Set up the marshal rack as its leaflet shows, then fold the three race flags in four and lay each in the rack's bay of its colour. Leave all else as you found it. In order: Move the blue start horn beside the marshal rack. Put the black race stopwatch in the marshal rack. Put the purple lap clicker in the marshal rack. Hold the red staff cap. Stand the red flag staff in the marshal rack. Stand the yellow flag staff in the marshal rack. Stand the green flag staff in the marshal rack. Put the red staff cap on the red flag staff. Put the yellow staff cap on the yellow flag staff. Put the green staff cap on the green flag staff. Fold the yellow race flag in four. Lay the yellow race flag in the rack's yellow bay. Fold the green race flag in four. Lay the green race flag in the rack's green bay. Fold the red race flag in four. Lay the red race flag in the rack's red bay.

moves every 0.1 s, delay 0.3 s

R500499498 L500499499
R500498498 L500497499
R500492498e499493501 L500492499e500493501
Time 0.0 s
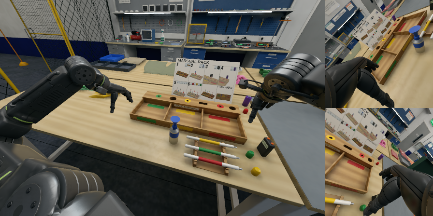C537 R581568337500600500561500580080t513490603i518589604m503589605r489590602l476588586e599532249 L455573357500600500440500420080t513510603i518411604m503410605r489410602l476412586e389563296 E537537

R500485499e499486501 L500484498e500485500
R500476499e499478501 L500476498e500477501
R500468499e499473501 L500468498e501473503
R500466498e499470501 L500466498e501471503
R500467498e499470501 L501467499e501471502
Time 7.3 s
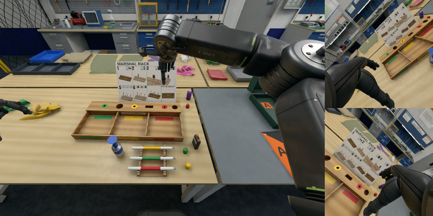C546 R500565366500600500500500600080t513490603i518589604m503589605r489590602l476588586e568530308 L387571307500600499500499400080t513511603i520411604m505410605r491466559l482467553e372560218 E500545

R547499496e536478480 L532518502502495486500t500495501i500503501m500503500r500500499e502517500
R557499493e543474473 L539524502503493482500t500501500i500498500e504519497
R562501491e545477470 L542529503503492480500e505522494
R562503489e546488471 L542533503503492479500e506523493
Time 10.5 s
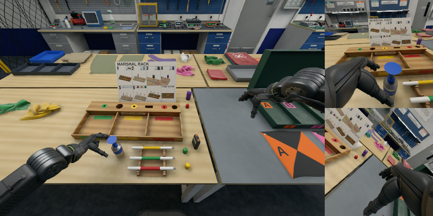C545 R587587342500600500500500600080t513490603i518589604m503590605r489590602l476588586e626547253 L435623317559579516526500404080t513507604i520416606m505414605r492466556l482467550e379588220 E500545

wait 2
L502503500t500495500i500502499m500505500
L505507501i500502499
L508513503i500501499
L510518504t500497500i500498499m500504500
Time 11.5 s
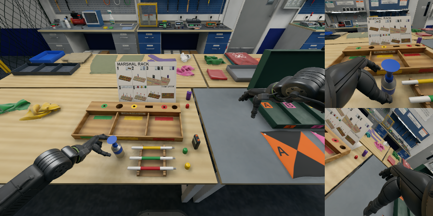C545 R587587341500600500500500600080t513490603i518589604m503590605r489590602l476588586e626547253 L438628318559579516526500404068t513501605i519421607m505421605r492466556l482467550e381593222 E500545

Li500497498m500499500
Li500498499m500499500
Li500498499
L500500499t500501500i501497498r501500500
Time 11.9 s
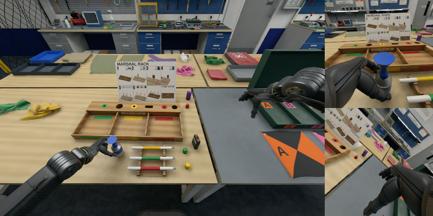C545 R587587341500600500500500600080t513490603i518589604m503590605r489590602l476588586e626547253 L442633319559579516526500404065t513498605i519419607m505422605r491466555l482467550e385598223 E500545

Li501496498
Lt500496501i500494499m500502500
Lt500498500i500494498
Lt500497500i500498499m500505500
Li500501499m500505500
Lt500498500i500504500m500505500
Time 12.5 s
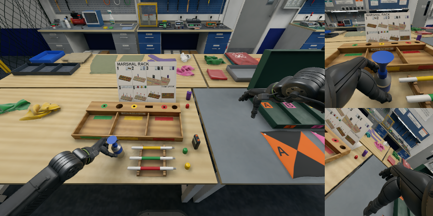C545 R587587341500600500500500600080t513490603i518589604m503590605r489590602l476588586e626547253 L442633319559579516526500404065t513498605i520418607m505422605r492466556l482467550e385599223 E500545

Lt500497500m500505500
Li500504500m500505500
Lt500497500m500505500
Lt500497500i500503500m500505500
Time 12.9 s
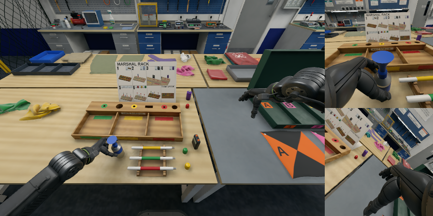C545 R587587341500600500500500600080t513490603i518589604m503590605r489590602l476588586e626547253 L442633319559579516526500404060t513496605i520419606m505428605r492466556l482467550e385599223 E500545

Li500503500m500505500
Lt500497500i500504500m500505500
Lt500497500m500505500
Li500503500m500500499
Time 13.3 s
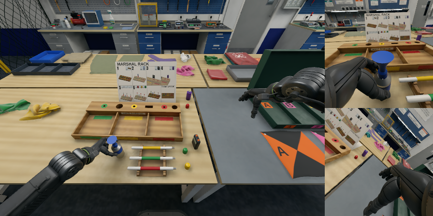C545 R587587341500600500500500600080t513490603i518589604m503590605r489590602l476588586e626547253 L442633319559579516526500404050t513492605i520424606m505435605r492466556l482467550e385599223 E500545

Lt500497500i500504500m500499500
Lt500501500
Li500504500m500499500
Li500504500
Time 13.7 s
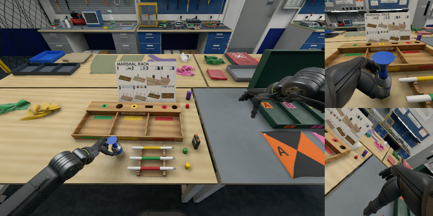C545 R587587341500600500500500600080t513490603i518589604m503590605r489590602l476588586e626547253 L442633319559579516526500404046t513490605i519427606m505437605r492466556l482467550e385599223 E500545

Li500504500
Li500505500
Li500505500
Li500505500
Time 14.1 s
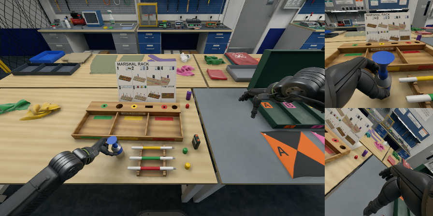C545 R587587341500600500500500600080t513490603i518589604m503590605r489590602l476588586e626547253 L442633319559579516526500404045t513491605i519432606m505436605r492466556l482467550e385599223 E500545

Li500506500
Lt500496500i500503500m500502500
Lt501487499i500506499m500506499r500500498l500500499
Lt501478496i499509497m500510497l500500498
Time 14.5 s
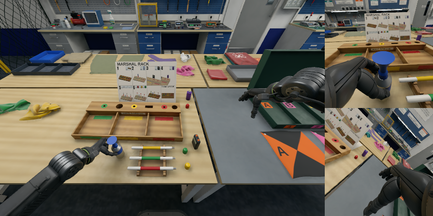C545 R587587341500600500500500600080t513490603i518589604m503589605r489590602l476588586e626547253 L442633319559579516526500404043t513492605i520437606m505436605r492466556l482467550e385599223 E500545

Lt501477496i499511497m500509497r500500497l501500498
Lt502476495i499515496m500511497l501500498
L500498499r500500498l501500498
L500488499r500500498l500500498
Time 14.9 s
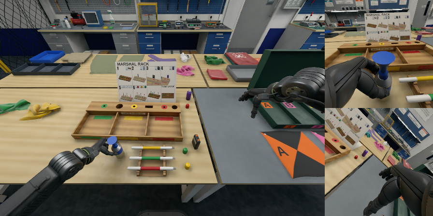C545 R587587341500600500500500600080t513490603i518589604m503590605r489590602l476588586e626547253 L442633319559579516526500404037t513488605i520438605m505439604r492466554l482467549e385599223 E500545

L500476499r500500498l500500498e490488506
L499463501e487485510
L498455505500498500500r499500498l500500498e487484515
L494456521500497500500
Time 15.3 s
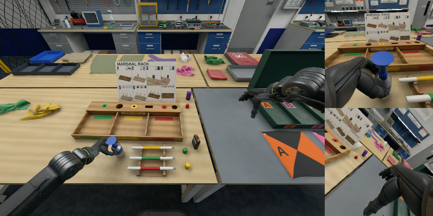C546 R587587341500600500500500600080t513490603i518589604m503590605r489590602l476588586e626547253 L442632319559579516526500404037t512489605i521439605m506440605r492466551l483467546e384598224 E500545

L490462538500495500500
L486473553500494500500t503476495r500499498l500499499
L483482560500492500500
L483488563500491500500
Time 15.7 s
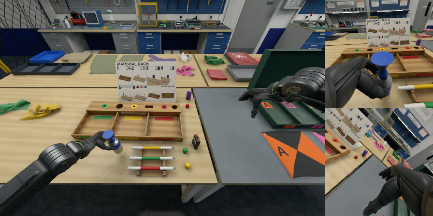C545 R587587341500600500500500600080t513490603i518589604m503590605r489590602l476588586e626547253 L441619323559579517528500404037t512489605i521439605m506440605r492467549l482467544e380594231 E500545

L483491564501491500500
L483493565501491500500
L483495565501491500500
L483496566501491500500
